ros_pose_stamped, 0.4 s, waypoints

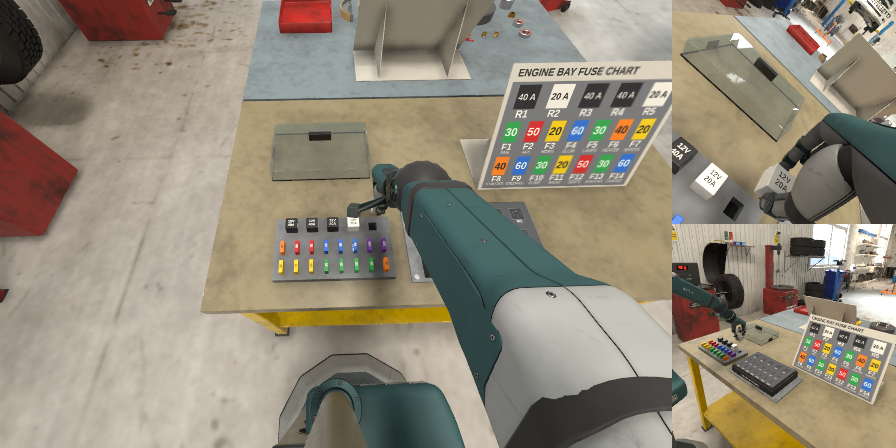R 45 552 116, 0 0 -100, 0 100 0, 13, tips 15 27 124, 16 65 125, 7 45 63. Base. Head 88 62. Camera -59 237 613, 2 47 -88, 100 -3 0
pose: {position: {x: 0.0448, y: 0.5515, z: 0.1159}, orientation: {x: -0.002, y: -1.000, z: 0.002, w: 0.000}}
gripper: {position: 0.0126}
thumb: {thumb_x: 0.0150, thumb_y: 0.0273, thumb_z: 0.1243}
index: {index_x: 0.0157, index_y: 0.0651, index_z: 0.1251}
middle: {middle_x: 0.0066, middle_y: 0.0447, middle_z: 0.0629}
base: {forward: 0.0000, left: 0.0000, turn_left: 0.000}
head: {pan: 1.536, tilt: 1.082}

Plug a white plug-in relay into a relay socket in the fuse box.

pose: {position: {x: 0.0458, y: 0.5515, z: 0.1158}, orientation: {x: -0.002, y: -1.000, z: 0.002, w: 0.002}}
gripper: {position: 0.0000}
thumb: {thumb_x: 0.0159, thumb_y: 0.0389, thumb_z: 0.1214}
index: {index_x: 0.0170, index_y: 0.0549, index_z: 0.1223}
middle: {middle_x: 0.0066, middle_y: 0.0451, middle_z: 0.0622}
base: {forward: 0.0590, left: 0.0000, turn_left: -0.001}
